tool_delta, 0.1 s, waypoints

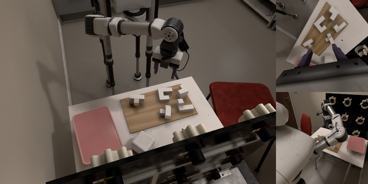R 122 642 584, 0 100 1, 93 0 -37, 66. Base. Camera 902, 1 80 60, 100 -1 0

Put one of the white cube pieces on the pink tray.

R504519524500500521500 B500500500
